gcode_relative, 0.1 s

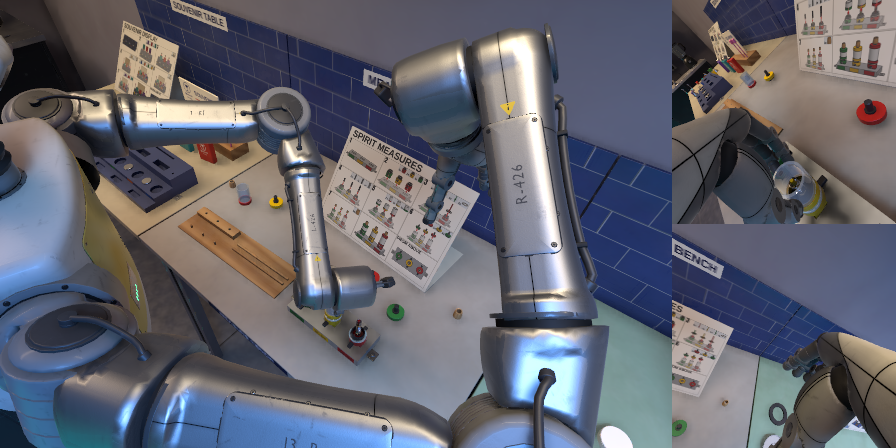R 600 -207 500, 0 0 -100, 100 0 0, 104, tips 9 -10 133, 25 112 135, 7 113 135, -11 113 131. L 477 -42 97, -1 0 -100, -3 -100 0, 36, tips 14 -22 134, 26 -76 136, 7 -73 135, -11 -47 60. Base. Camera 226 -494 892, 35 60 -72, 87 -49 1

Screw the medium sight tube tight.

T2 G91 G1 X0.0 Y0.0 Z0.0 A0.0 B0.0 C0.0 S40.5
T2 M100 (thumb) 0.0 3.1 1.0
T2 M100 (index) 0.0 -2.3 0.0
T2 M100 (middle) 0.0 -4.1 0.1
